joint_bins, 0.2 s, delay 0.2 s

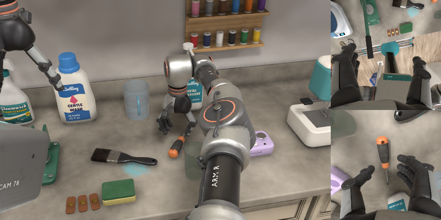R joints 96 11 -116 31 -66 83 124, 744 -177 989, -1 0 -100, 29 96 -1, 52, tips 0 -36 145, 23 34 146, 0 34 146, -23 34 146. L joints 120 29 -81 83 -64 115 -27, 466 134 1319, 0 0 -100, 0 -100 0, 126, tips 0 76 145, 23 -74 147, 0 -74 147, -23 -74 147. Torso joints 705. Base. Camera -93 -245 1670, 81 10 -58, 12 -99 -1

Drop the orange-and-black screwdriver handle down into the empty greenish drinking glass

127 129 129 128 129 128 129 109 128 128 128 128 128 128 128 128 128 128 128 128 128 128 128 128 128 128 128 255 128 128 128 128 128 128 128 128 128 128 128 128 128 128 128 128
